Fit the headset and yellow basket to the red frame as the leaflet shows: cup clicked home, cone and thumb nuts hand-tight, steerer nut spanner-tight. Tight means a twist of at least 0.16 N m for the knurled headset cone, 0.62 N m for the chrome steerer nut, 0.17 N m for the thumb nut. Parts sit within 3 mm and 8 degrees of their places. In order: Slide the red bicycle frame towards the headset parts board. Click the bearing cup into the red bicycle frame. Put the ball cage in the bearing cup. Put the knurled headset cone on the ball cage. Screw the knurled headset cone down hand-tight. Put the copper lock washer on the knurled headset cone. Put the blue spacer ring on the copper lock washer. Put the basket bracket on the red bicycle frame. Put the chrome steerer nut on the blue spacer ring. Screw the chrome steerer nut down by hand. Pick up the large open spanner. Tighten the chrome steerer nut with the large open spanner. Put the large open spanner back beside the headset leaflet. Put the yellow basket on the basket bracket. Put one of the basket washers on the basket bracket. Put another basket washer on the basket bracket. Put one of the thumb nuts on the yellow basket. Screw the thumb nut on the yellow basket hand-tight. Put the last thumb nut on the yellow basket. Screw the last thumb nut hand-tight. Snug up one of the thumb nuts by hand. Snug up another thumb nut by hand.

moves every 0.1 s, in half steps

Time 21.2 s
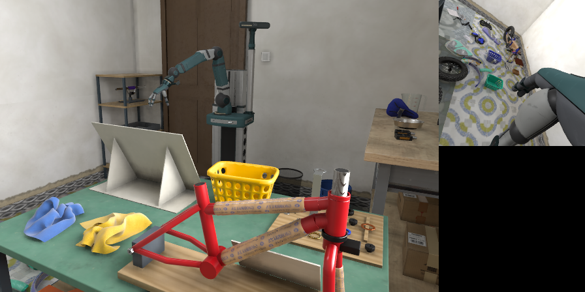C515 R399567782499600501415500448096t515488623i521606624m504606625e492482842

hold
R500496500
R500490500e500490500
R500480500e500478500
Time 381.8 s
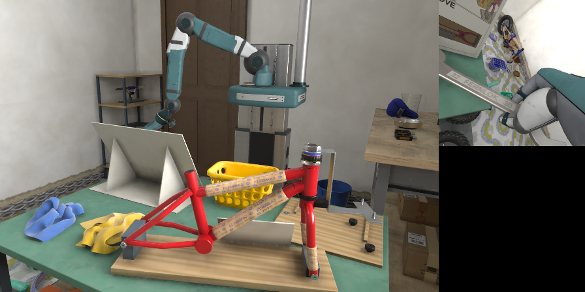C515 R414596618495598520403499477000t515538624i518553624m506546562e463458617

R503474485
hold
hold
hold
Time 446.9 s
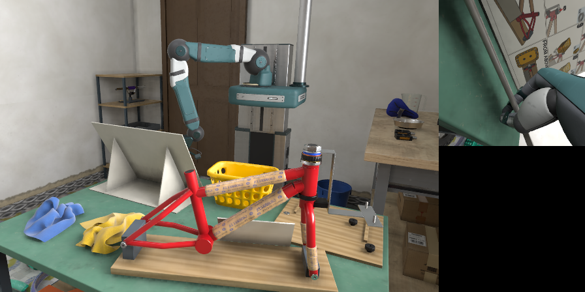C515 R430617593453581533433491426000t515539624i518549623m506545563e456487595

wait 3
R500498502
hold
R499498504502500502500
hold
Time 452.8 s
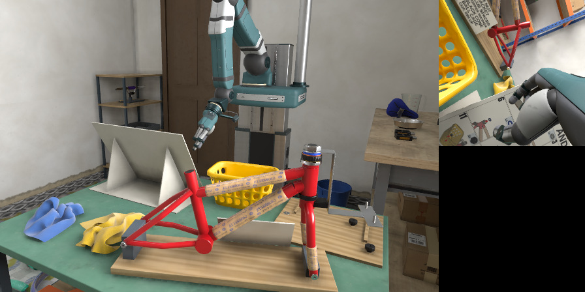C515 R480571531459591494482486403028t515517624i515577625m506544574e503438563

R570462414498480490500
R571462411496482491500
R571462411498482490500
R570462414498482490500t500499500
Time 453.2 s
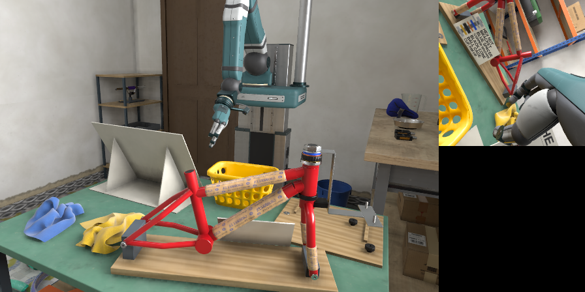C515 R494563513466593488495485401029t515517624i515577625m506544574e517431564

R570462414498484490500
R571462411498486490500i500501500
R572462413500486490500
R572460413500488490500
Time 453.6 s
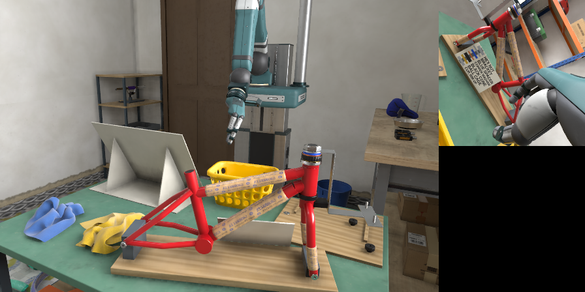C515 R508556495473595484504485401030t515516624i515578625m506544574e526428565

R572460415500488492500
R570462416500490492500
R570462414500492492500
R570464416500492490500t500499500
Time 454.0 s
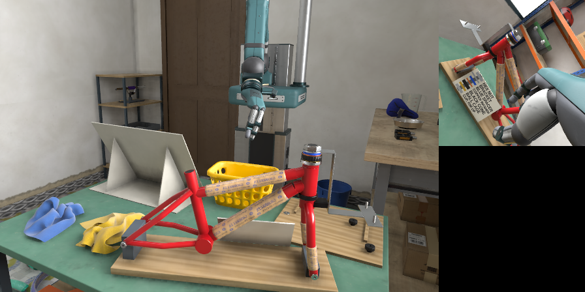C515 R522548477480597483510485402030t515516624i515578625m506544574e532428564

R572462415500492492500
R570462416500494492500i500501500
R568462416500494492500
R568462416500496492500t500499500
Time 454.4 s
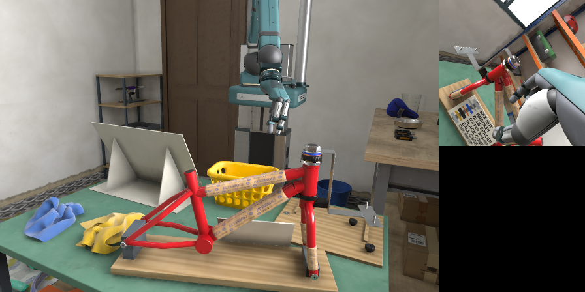C515 R536540460487598484514486402031t515515624i515579625m506544574e537431560

R570462416500496492500
R570462416500496492500
R570462416502498491500
R568462416502498491500i500501500
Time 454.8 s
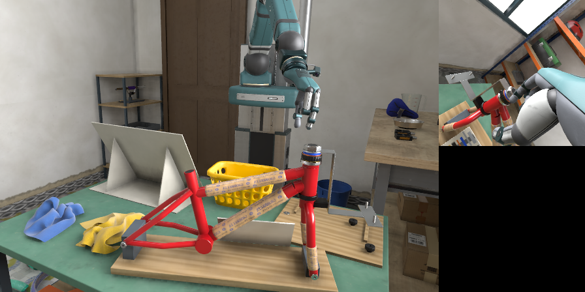C515 R551532442493599485516487402032t515515624i515579625m506544574e542437552

R568464416500498492500
R568468416500498492500t500499500
R568488414502500491500
R566512417502500491500
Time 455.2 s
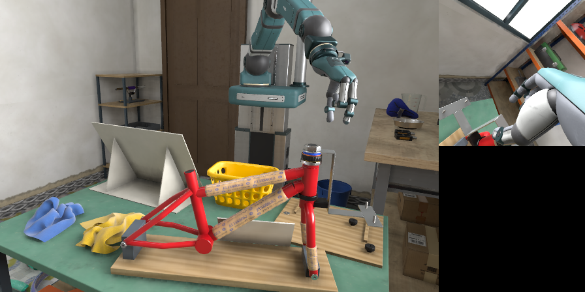C515 R565526424499599488516488402033t514514624i515580625m506544574e547451542

R553552434
R536584456499500496500
R518604478
R506612491
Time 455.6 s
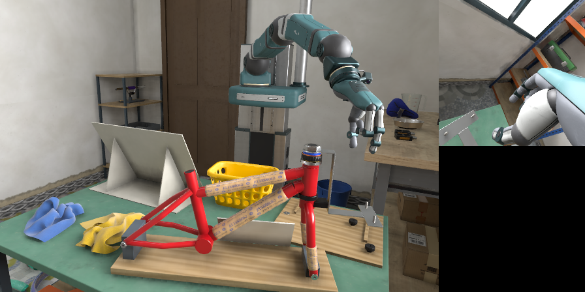C515 R573541414502599489515489402033t514514624i515580625m506544574e551473533

R502612498
R500606500
R500586500
R498562500
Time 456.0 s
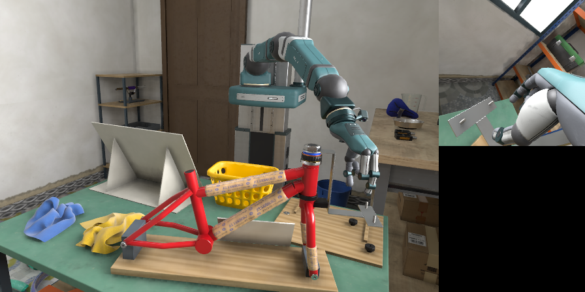C515 R573563414502599489515489402033t514514624i515580625m506544574e552486530

R500532500
hold
R500500500
hold
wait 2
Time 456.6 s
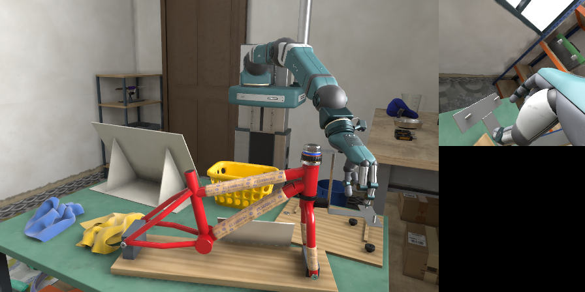C515 R573567414502599488515488402033t514514624i515580625m506544574e552489530

R493518508
R488536513
R487548515500502500500
R490548512
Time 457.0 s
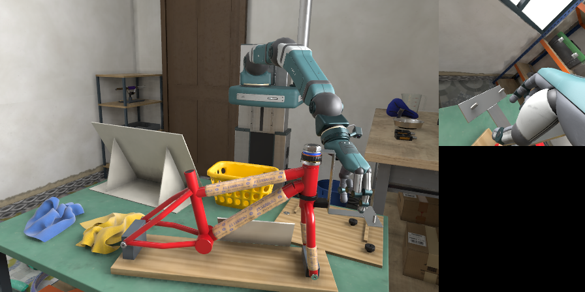C515 R572573416502599488515488402033t514514624i515580625m506544574e551489530

R496536511
R501520512
R503506514
R503500516
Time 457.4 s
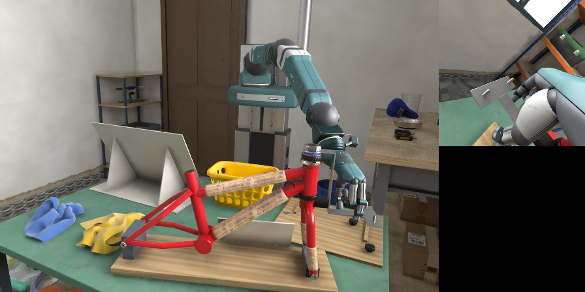C515 R571578418502599488515488402033t514514624i515581625m506544574e551489530

R503500516500498500500t501500500
R503500516
R504500511i501496500
Ri501494500
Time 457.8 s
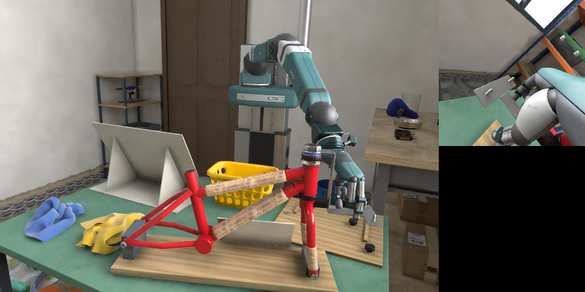C515 R572578420502599488515488402036t515514624i514585625m506544574e551485530

Ri502492500
hold
Ri502491500
Ri502491500
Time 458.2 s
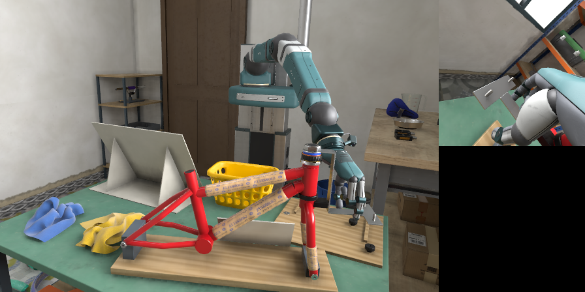C515 R572578421502599488515488402035t515514624i515583625m506544574e551485530

Ri501491500
Ri501491500
hold
R500498500500500500500i501492500
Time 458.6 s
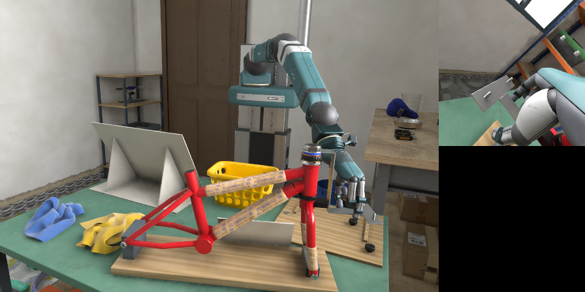C515 R572578421502599488515488402033t515514624i515580626m506544574e551485530

hold
R500500502
hold
Rt500497500i500498500
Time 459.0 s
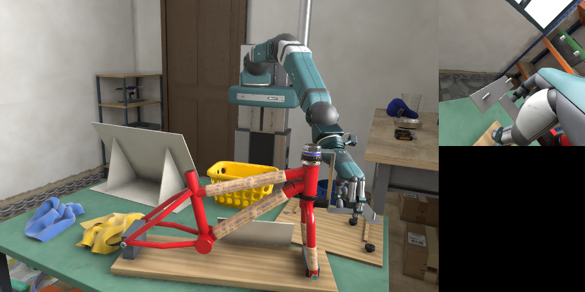C515 R572578420502599488515488402032t515514624i516579626m506544574e551485530

Rt500491500i500506500
Rt500491500i500508500
Ri500509500
hold
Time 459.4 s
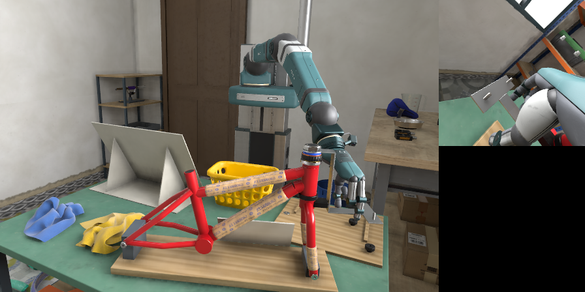C515 R572578421502599488515488402044t515506624i516586626m506544574e551485530

hold
hold
hold
R501494487
R504488472
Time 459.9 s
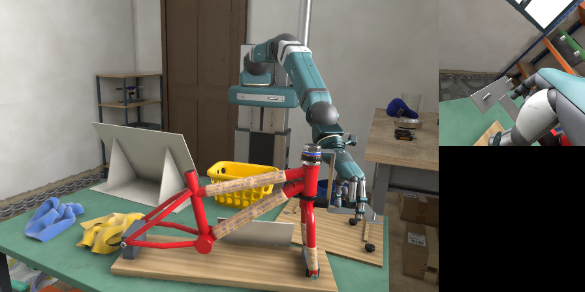C515 R572578420502599488515488402047t515505624i516589626m506544574e551486530

R509490465
R511494467
R509498474
R504500481
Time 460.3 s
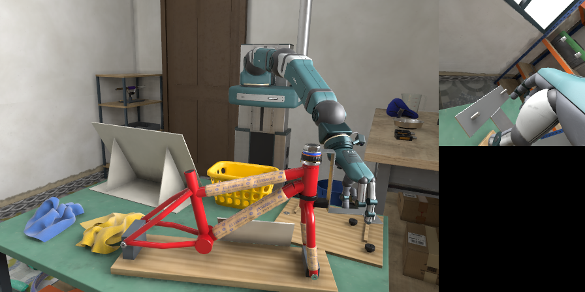C515 R574576413502599488515488402047t515505624i516589626m506544574e552499530

R503500483
R500500490e498590511
R499500496e498560509
hold
